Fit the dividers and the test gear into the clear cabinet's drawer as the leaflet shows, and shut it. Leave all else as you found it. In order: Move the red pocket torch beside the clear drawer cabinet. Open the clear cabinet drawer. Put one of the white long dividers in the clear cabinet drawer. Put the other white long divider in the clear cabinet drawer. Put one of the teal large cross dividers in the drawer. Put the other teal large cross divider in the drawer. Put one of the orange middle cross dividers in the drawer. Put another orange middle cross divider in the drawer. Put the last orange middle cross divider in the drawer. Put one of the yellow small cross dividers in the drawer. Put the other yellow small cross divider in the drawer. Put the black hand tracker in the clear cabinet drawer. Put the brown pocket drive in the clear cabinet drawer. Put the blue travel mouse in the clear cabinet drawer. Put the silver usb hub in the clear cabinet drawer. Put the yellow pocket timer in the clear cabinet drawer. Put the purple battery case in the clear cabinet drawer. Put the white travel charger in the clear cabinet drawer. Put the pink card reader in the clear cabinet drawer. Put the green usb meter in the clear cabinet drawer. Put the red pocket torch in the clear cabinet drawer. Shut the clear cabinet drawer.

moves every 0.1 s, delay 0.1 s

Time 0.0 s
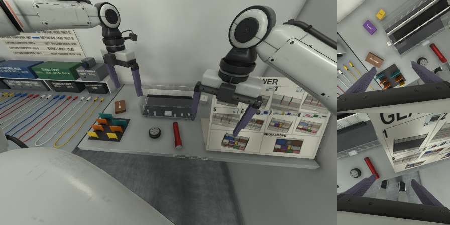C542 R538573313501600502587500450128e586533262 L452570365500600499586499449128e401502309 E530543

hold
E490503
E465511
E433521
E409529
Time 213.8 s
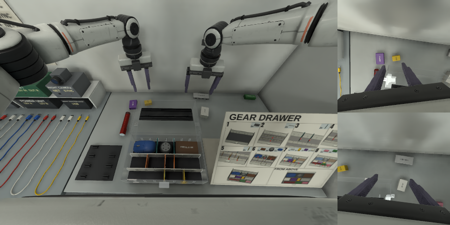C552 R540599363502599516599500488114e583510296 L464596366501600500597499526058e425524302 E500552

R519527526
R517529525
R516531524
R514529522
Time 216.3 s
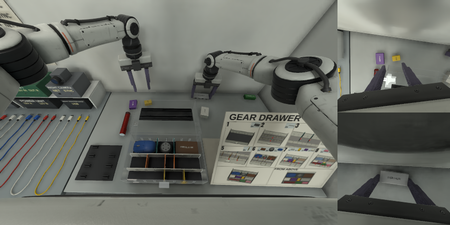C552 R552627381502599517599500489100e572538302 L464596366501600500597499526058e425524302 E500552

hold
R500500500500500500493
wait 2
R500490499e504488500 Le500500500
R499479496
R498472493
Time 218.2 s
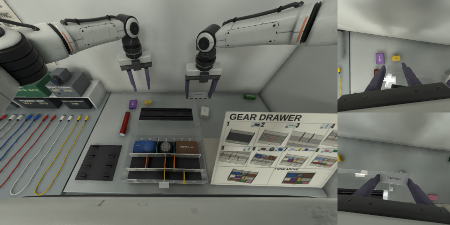C552 R536599351509599510599491494099e581508296 L464596366501600500597499526058e425524302 E500552

R485496462497499497500
R487498461498499496500e494487495
R489498460498500496500
R489499459498500496500
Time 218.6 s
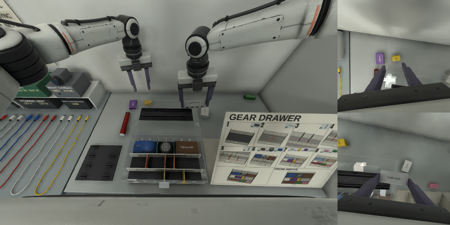C552 R529597335515599506599486496099e578502294 L464597366501600500597499526058e425524302 E500552

R488500459498499496500e489488497
R488500459498499496500
R488500459498499497500
R489501459498499497500e484491497
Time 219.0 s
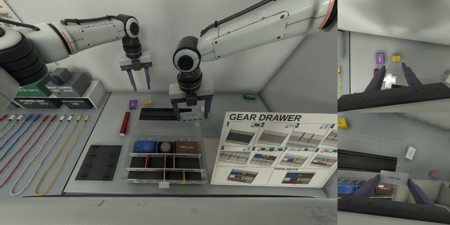C552 R524596317521598505598479497099e573497293 L464596366501600500597499526058e425524302 E500552

R490501458498500496500
R492503456498500498500
R493506454
R495509455e485494497
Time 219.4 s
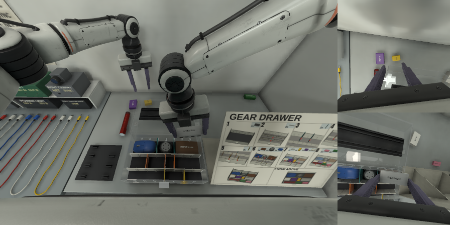C552 R520597298525597503597475498099e567493291 L465596366501600500597499526058e425524302 E500552

R497512459
R498517470
R500520482499500500500
R501513492
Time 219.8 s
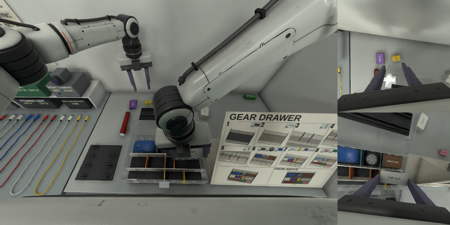C552 R518603281525597503597475498099e560492291 L465596366501600500597499526058e425524302 E500552

hold
hold
R500500500
hold
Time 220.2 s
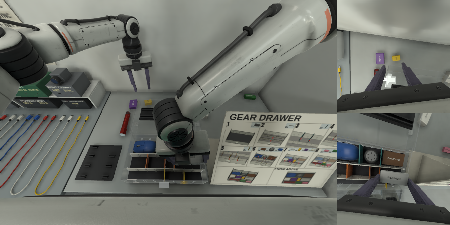C552 R518606278525597502597475498099e558493292 L464596366501600500597499526058e425524302 E500552

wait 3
R501507500
R502513500
R502513500
R501510500
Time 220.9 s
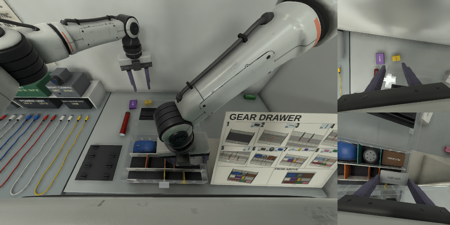C552 R519609278525597502597475498099e557495293 L464596366501600500597499526058e425524302 E500552

hold
hold
R500500500
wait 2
R500500500500500500514
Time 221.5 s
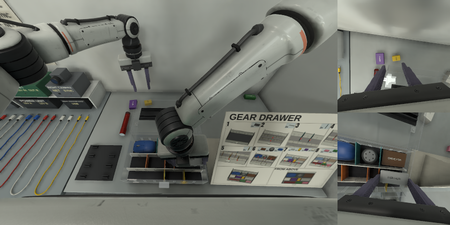C552 R519612278525597502597475498099e556496294 L464596366501600500597499526058e425524302 E500552

R500500500500500500506
hold
hold
hold
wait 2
